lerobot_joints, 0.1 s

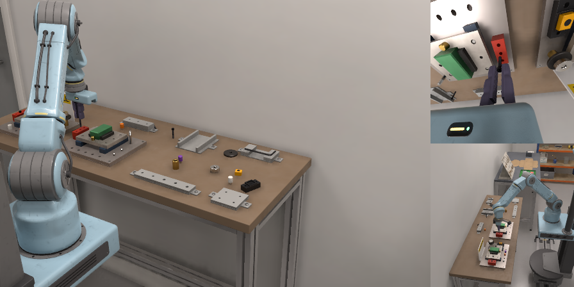R joints -30 41 10 89 -24 60 27, 518 334 96, 0 0 -100, 2 100 0, 8. Torso joints 529. Base. Camera -610 -850 743, 78 45 -43, 50 -87 0
{"j1.pos": -29.9, "j2.pos": 40.9, "j3.pos": 9.7, "j4.pos": 88.9, "j5.pos": -24.1, "j6.pos": 59.6, "j7.pos": 27.5, "grip.pos": 11, "t1.pos": 529.4, "forward.pos": 0.0, "left.pos": 0.0, "turn_left.pos": 0.0}

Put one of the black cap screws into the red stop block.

{"j1.pos": -29.9, "j2.pos": 41.1, "j3.pos": 9.6, "j4.pos": 89.2, "j5.pos": -24.0, "j6.pos": 59.0, "j7.pos": 27.7, "grip.pos": 0, "t1.pos": 529.4, "forward.pos": 0.0, "left.pos": 0.0, "turn_left.pos": 0.0}
